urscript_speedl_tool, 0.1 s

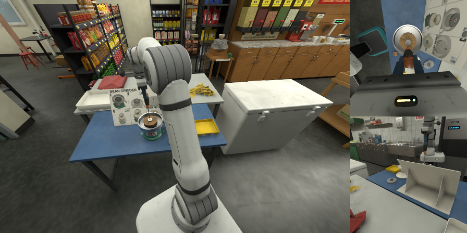R -180 403 614, 1 100 3, -23 -2 97, 24. Camera 1558, 0 68 73, 100 0 0

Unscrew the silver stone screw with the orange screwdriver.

speedl(in_tool([0.000, -0.001, 0.010, 0.00, 0.00, 0.00]), a=5)
rq_move(223)
